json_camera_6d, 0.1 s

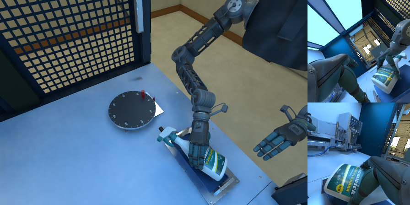R 193 207 656, 18 92 36, -49 40 -77, 96, tips 15 -11 123, 21 104 125, 3 102 126, -13 101 122. L 368 162 582, -62 72 32, 61 18 77, 96, tips 15 12 123, 21 -106 124, 4 -106 125, -13 -107 122. Base. Camera 1610, 0 -64 -77
{"right": {"position": [0.193, 0.207, 0.656], "rotation": [0.852, 0.032, -0.522, -0.489, 0.401, -0.774], "gripper": 0.096, "thumb": [0.015, -0.011, 0.123], "index": [0.021, 0.104, 0.125], "middle": [0.003, 0.102, 0.126], "ring": [-0.013, 0.101, 0.122]}, "left": {"position": [0.368, 0.162, 0.582], "rotation": [-0.493, -0.674, 0.549, 0.611, 0.180, 0.770], "gripper": 0.096, "thumb": [0.015, 0.012, 0.123], "index": [0.021, -0.106, 0.124], "middle": [0.004, -0.106, 0.125], "ring": [-0.013, -0.107, 0.122]}, "base": [0.000, 0.000, 0.000]}

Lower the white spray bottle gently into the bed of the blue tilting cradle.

{"right": {"position": [0.192, 0.208, 0.659], "rotation": [0.854, 0.034, -0.520, -0.488, 0.401, -0.775], "gripper": 0.084, "thumb": [0.017, 0.027, 0.127], "index": [0.020, 0.088, 0.129], "middle": [0.005, 0.088, 0.126], "ring": [-0.011, 0.097, 0.123]}, "left": {"position": [0.367, 0.162, 0.581], "rotation": [-0.493, -0.674, 0.550, 0.611, 0.181, 0.771], "gripper": 0.096, "thumb": [0.015, 0.012, 0.123], "index": [0.021, -0.106, 0.124], "middle": [0.004, -0.106, 0.125], "ring": [-0.013, -0.107, 0.122]}, "base": [0.000, 0.000, 0.000]}
